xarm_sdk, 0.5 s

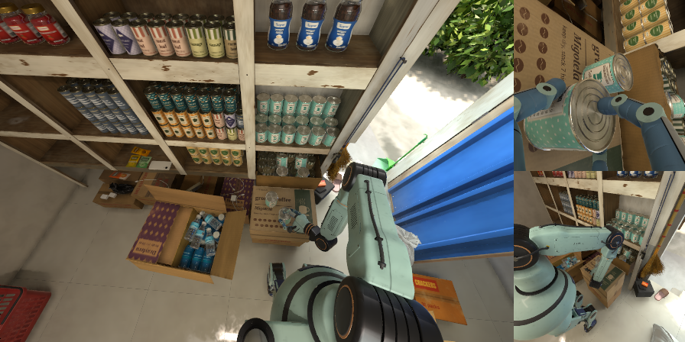R 346 71 152, 62 63 -47, 78 -44 44, 52, tips 0 -48 146, 5 3 143, -41 24 146. Base. Camera 40 213 1079, 52 2 -85, 4 -100 0
arm.set_servo_cartesian([346.3, 70.9, 152.1, 136.6, -49.9, 96.5])
arm.set_gripper_position(312)
arm.move_thumb(0.0, -48.0, 146.2)
arm.move_index(5.4, 3.1, 143.0)
arm.move_middle(-41.4, 24.4, 146.2)
base.move(0.0, 0.0, 0.0)

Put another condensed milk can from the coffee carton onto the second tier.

arm.set_servo_cartesian([346.2, 70.4, 158.4, 136.5, -49.9, 96.6])
arm.set_gripper_position(223)
arm.move_thumb(0.0, -25.4, 141.7)
arm.move_index(-14.1, -7.7, 127.1)
arm.move_middle(-9.4, 3.4, 135.2)
base.move(0.2, -0.1, 0.0)
